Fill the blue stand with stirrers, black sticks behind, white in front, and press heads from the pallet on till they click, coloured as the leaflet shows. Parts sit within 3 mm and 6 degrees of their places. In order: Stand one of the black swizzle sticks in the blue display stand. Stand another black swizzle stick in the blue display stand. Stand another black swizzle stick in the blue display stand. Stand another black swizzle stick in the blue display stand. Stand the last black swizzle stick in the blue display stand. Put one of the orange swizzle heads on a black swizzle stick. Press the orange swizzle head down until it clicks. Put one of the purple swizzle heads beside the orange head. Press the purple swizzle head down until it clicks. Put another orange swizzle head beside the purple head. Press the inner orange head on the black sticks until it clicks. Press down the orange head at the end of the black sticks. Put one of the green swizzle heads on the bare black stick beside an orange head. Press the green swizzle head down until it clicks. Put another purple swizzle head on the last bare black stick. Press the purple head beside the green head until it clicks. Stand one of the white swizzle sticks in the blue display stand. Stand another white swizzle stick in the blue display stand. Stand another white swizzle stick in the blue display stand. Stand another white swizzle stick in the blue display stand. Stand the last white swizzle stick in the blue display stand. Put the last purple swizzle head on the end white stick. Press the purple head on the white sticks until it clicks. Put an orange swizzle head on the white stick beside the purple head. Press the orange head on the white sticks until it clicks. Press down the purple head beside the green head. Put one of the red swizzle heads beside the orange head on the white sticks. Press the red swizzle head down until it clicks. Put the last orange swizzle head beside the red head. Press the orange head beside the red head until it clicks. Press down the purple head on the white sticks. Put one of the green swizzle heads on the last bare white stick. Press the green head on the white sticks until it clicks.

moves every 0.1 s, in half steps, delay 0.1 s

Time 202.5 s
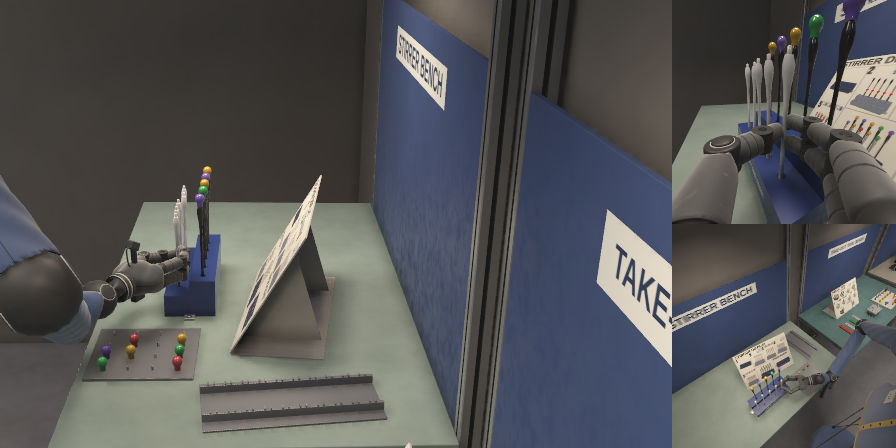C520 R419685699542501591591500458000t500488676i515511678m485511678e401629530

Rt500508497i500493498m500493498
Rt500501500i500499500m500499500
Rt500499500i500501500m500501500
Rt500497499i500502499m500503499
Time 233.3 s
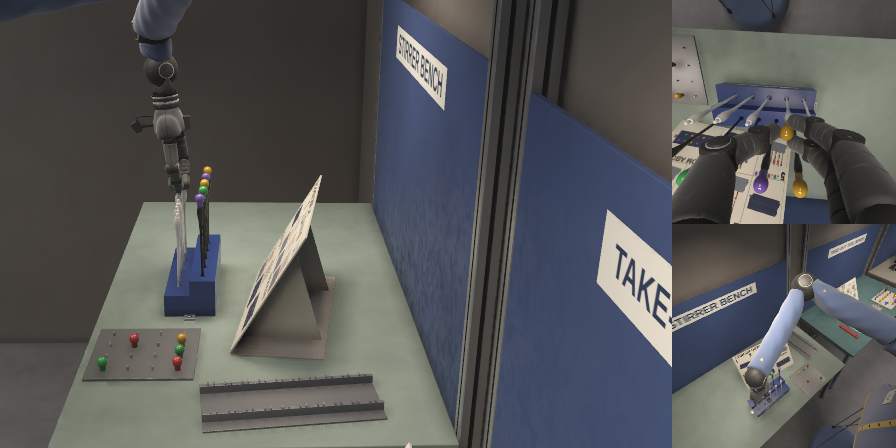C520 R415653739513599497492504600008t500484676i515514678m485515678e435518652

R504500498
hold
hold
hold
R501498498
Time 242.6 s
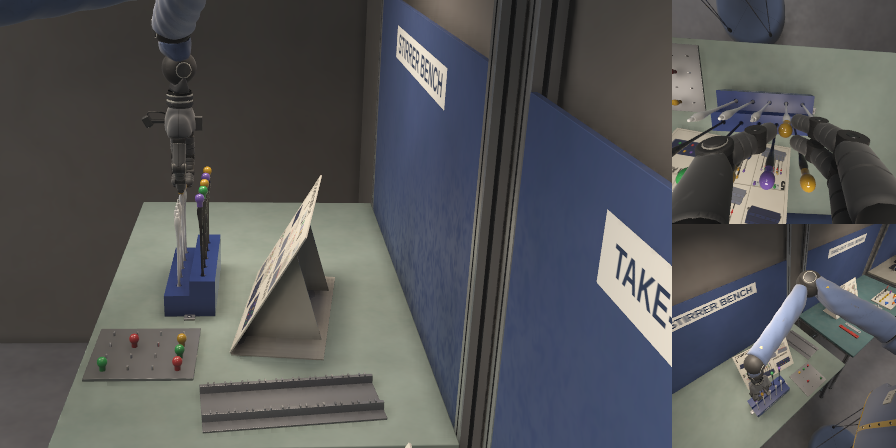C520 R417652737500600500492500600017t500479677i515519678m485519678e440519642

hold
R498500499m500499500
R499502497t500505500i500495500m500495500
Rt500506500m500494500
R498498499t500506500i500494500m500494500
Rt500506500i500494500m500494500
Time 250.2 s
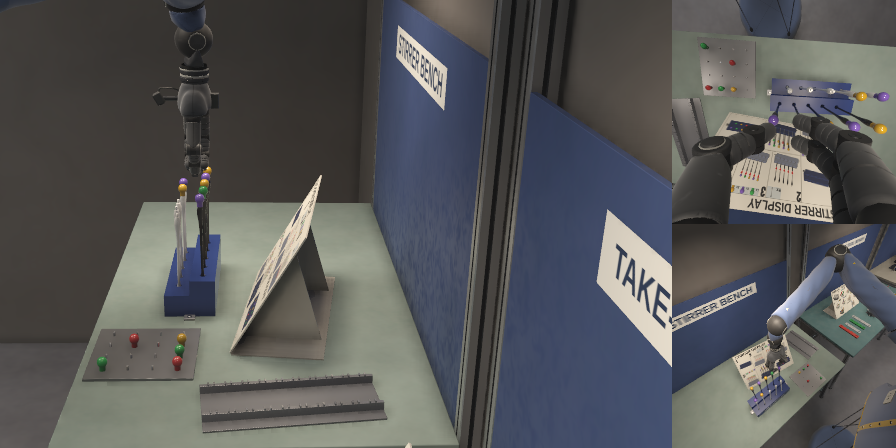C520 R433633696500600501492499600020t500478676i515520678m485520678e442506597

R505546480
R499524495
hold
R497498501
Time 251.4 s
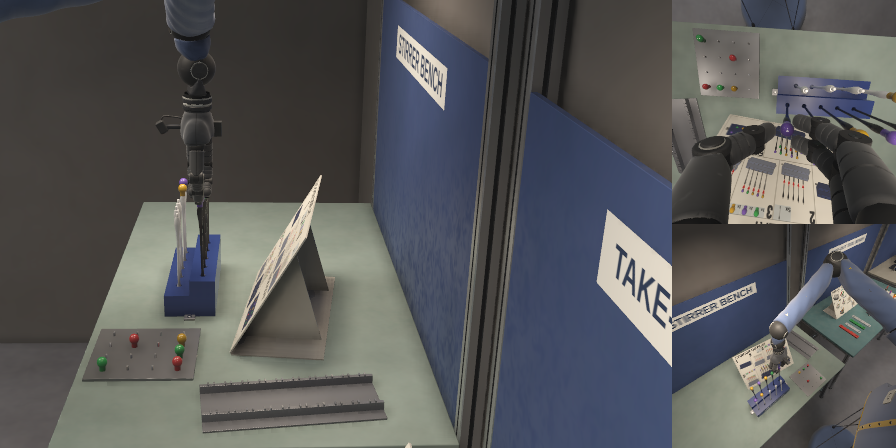C520 R433644693500600500492500600020t500478676i515520678m485520678e444513597

hold
Rt500502500i500498500m500498500
Rt500502499i500498499
Rt500502500i500498500
R497500501t500502500i500498500
Rm500498501
Rt500504500i500496500m500496500
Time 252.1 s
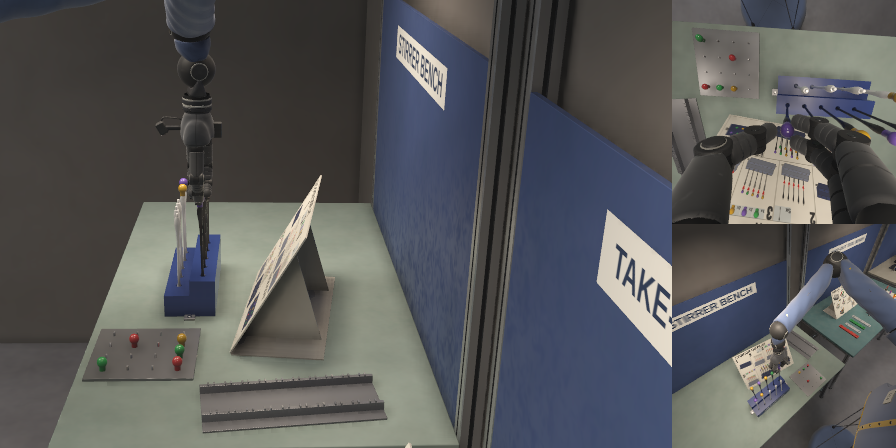C520 R433645693500600500492500600016t500480676i515518678m485519678e444513597

Ri500496500m500495500
Rt500504501i500496501m500495500
Rt500504500i500495500m500495500
Rt500504500i500495500m500499500
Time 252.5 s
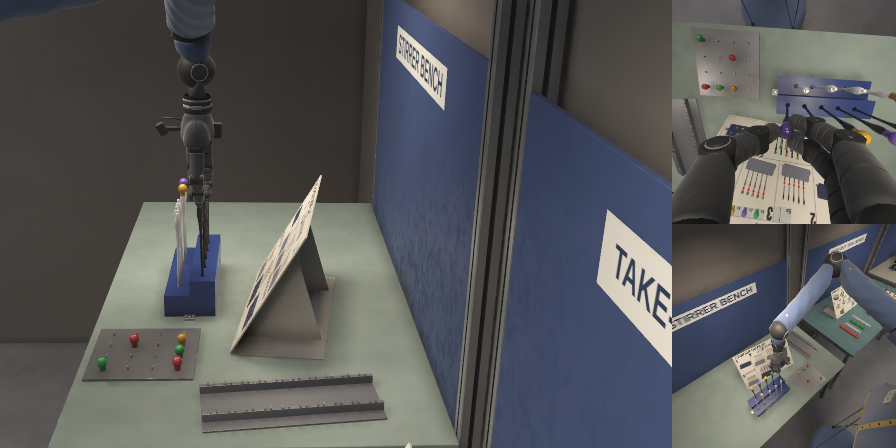C520 R433645693500600500492500600008t500484677i515514679m485514678e444513597

Rt500502499i500498499m500498499
Rt500506498i500496498m500495498
Rt500508496i500494497m500493497
Rt500506497i500495497m500495498
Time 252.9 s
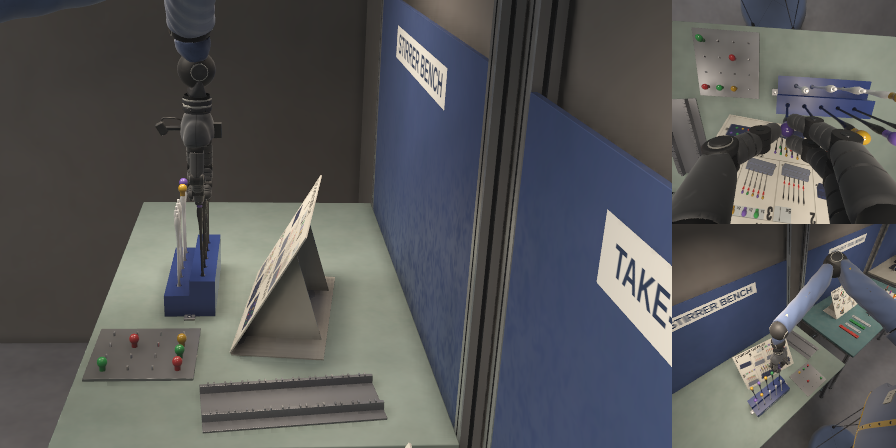C520 R433645693500600500492500600005t500486677i515513678m485512678e444513597

Rt500506498i500493498m500496499
R496500502t500506498i500493498
R496502502
Rt500507497
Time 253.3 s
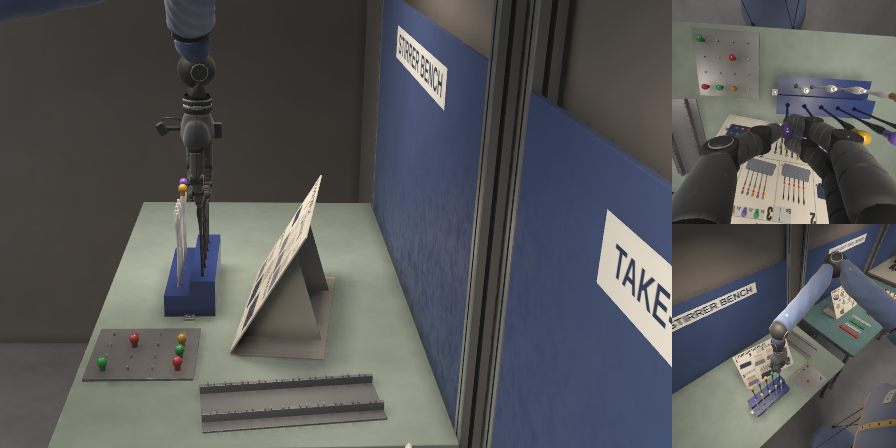C520 R433645693500600500492500600003t500486676i515513678m485511677e444513597

Rt500508496i500493497m500496498
Rt500509496i500492497m500495498
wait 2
R500502509
R503502515t500507498i500494498m500496499
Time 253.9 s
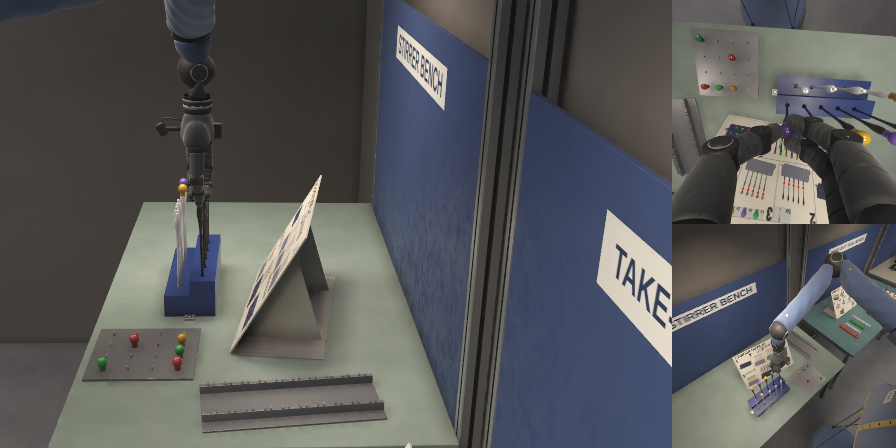C520 R434645694500600500492500600003t500487676i515512678m485511677e445513597

R501502514t500502499i500498499m500499499
R499502506t500499500i500501500m500501500
Rt500498500i500502500m500502500
Rt500497500i500503500m500503500
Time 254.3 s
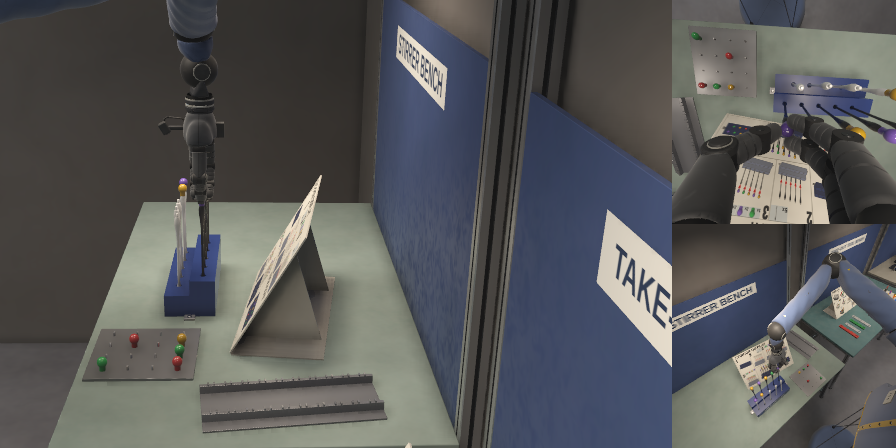C520 R434645696500600500492500600005t500485676i515513678m485511677e445513599

hold
hold
Ri500501500m500502500
R496496502
R496492502
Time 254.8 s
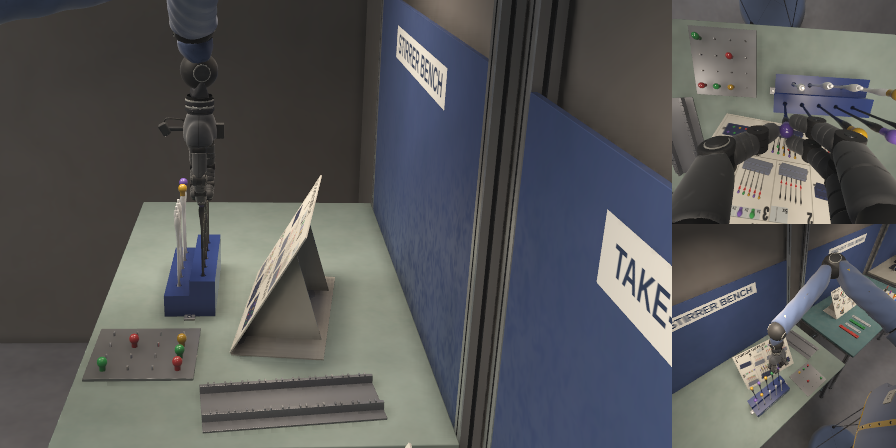C520 R434645696500600500492500600010t500483676i515516678m485514677e445514599

R497484501t500498500i500502500m500502501
R497466498t500499500m500502501
R491450492t500496500i500505500m500505501e491468483
R477438468i500504500e486460460
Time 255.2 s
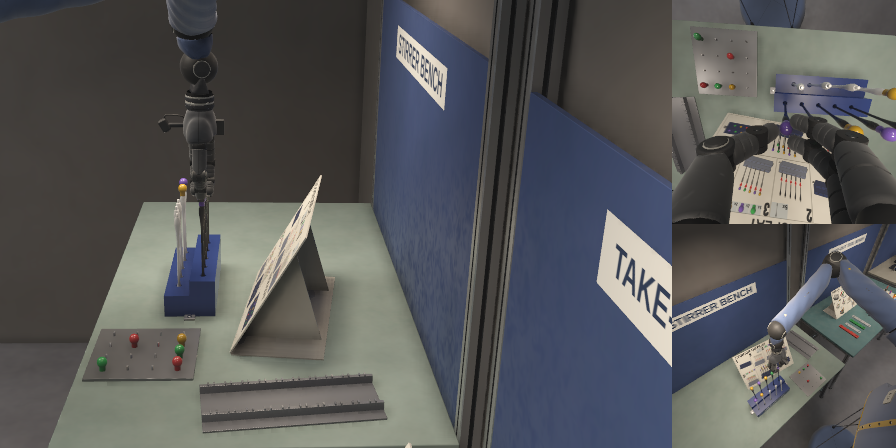C520 R434641695500600500492500600013t500481676i515518678m485516678e443510597

R460440440t500497500m500504500e485464434
R445470411i500501500e488486412
R438506395e493510408
R438548395e499536417
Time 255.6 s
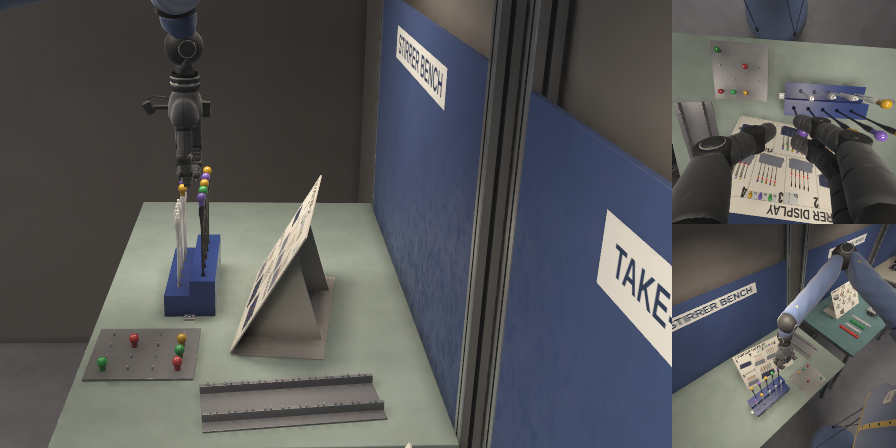C520 R425633681501600501492499600020t500478676i515521678m485521678e441505581

R443578405e505556431
R452598422e510572446
R456608431e510582458
R460616440e512588468
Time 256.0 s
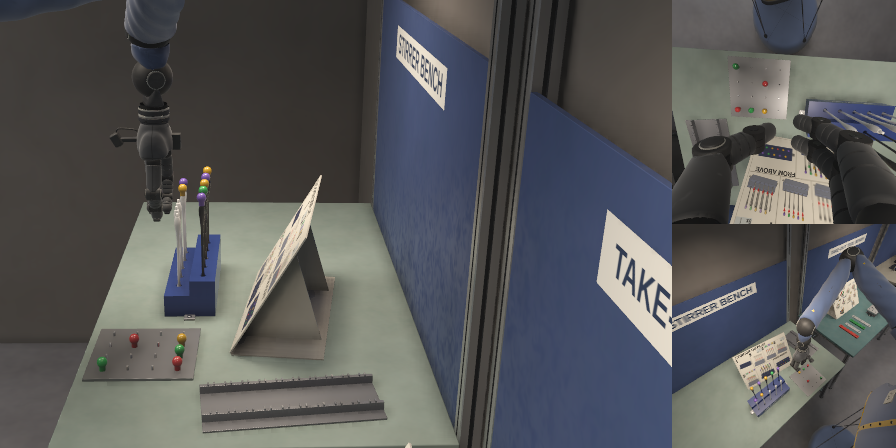C520 R415650662500600500492500600021t500478676i515521678m485521678e442518570

R465620445e511594469
R469622454e508600477
R473626459e506602478
R479618472e503594486
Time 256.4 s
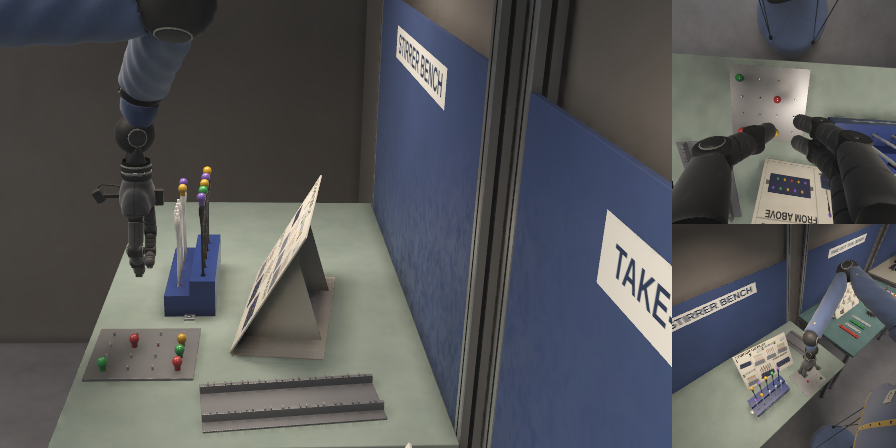C520 R408676651500600500492500600021t500478676i515521678m485521678e445538566

R484608479e502586488
R492584491e496584479
R495562497e491582467
R497532498
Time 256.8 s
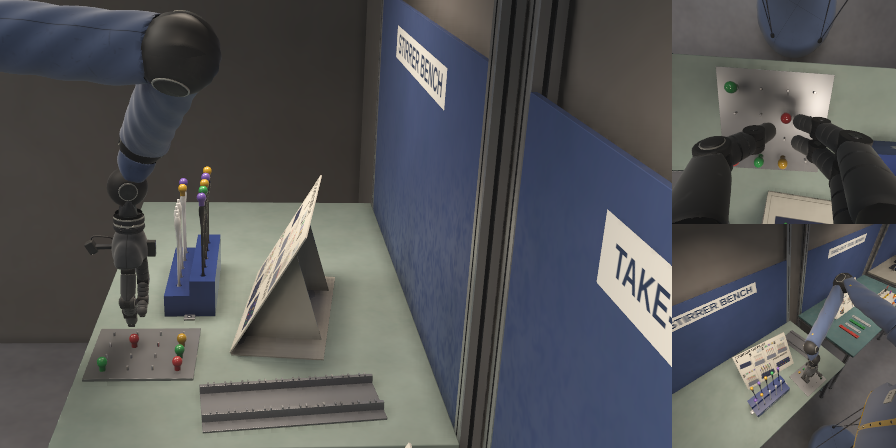C520 R406697647499600499492500600021t500478676i515521678m485521678e444556564

hold
hold
hold
R495512504
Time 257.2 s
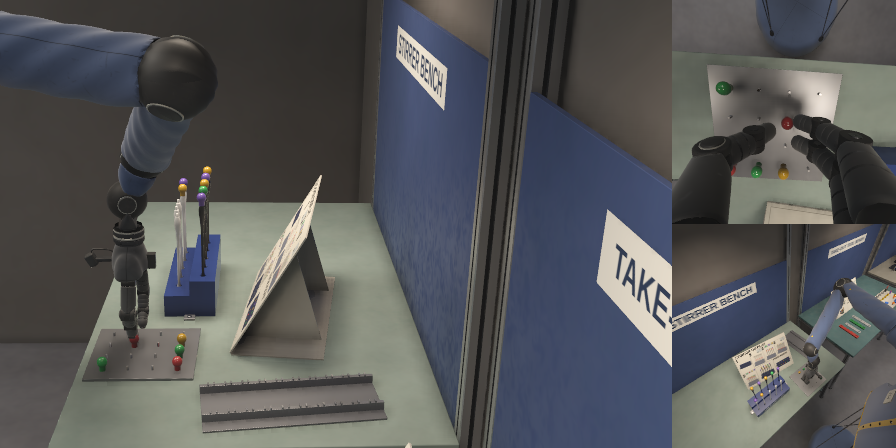C520 R406700647500600500492500600021t500478676i515521678m485521678e444558564

R497526505
R496530502e496532491
R499522502e492534486
R497514501e491534476
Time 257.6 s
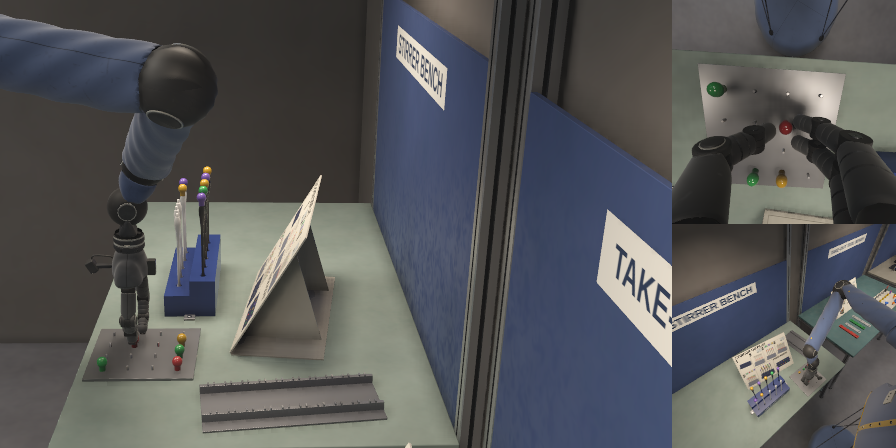C520 R406705647500600500492500600021t500478676i515521678m485521678e443564564

R496504502t500503500i500496500m500496500e491528476
R496500500t500504500i500495500
Ri500495500m500496500
Rt500504500i500495500m500495500
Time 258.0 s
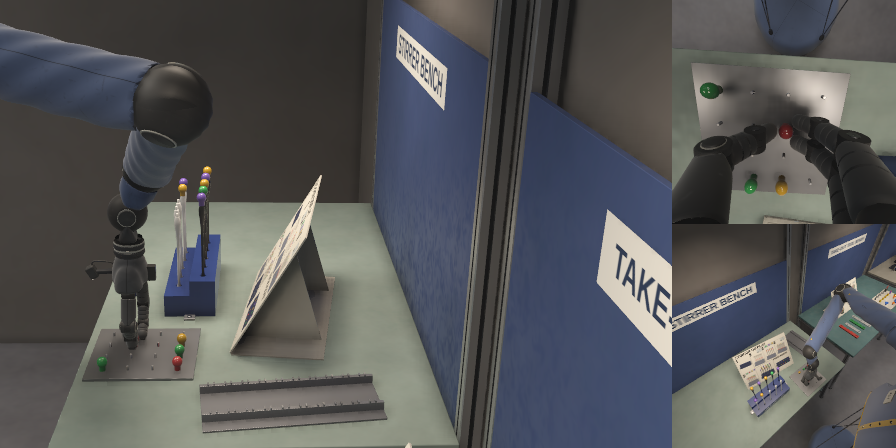C520 R406707647500600500492500600014t500481676i515518678m485518678e443567562

Rt500504500i500495500
Rt500504500i500495500m500495500
Rt500501500i500499500m500499500
Rt500502499i500498499m500498499
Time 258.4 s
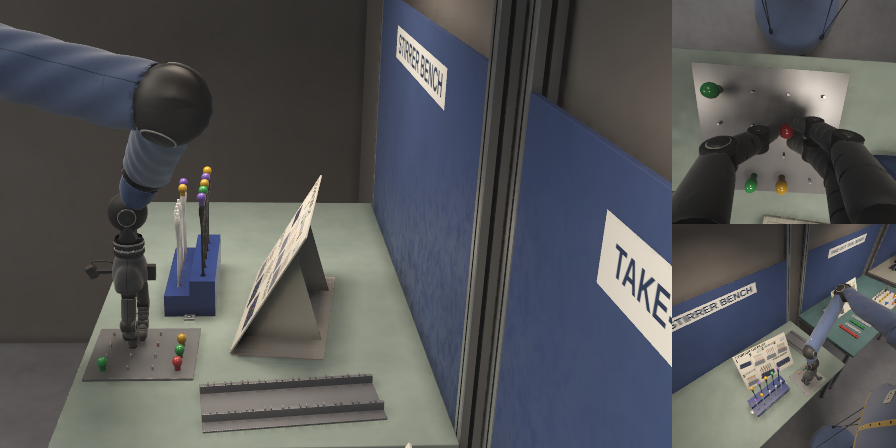C520 R406707647500600500492500600009t500483677i515514679m485515678e442567562

hold
R497496501
R497490501m500499499
R499472502
R498452503
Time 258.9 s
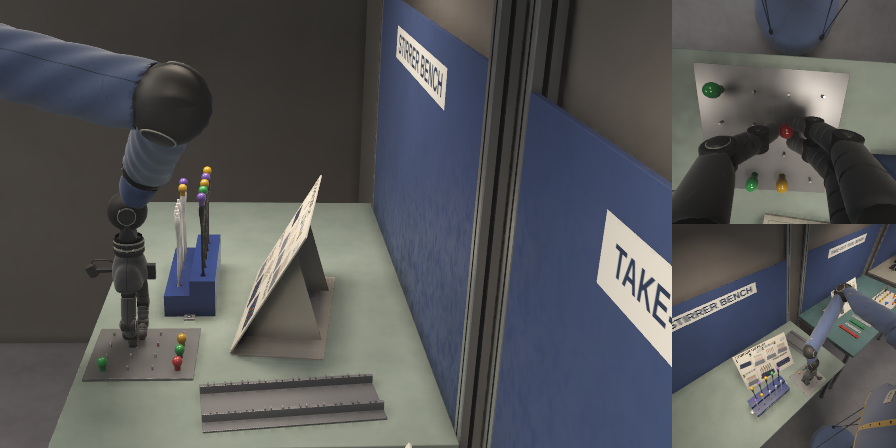C520 R406704647500600500492500600009t500483676i515514678m485515678e442566561

R499428513e505452496
R500408528e509438512
R504394549e513428533
R504390565e516428548
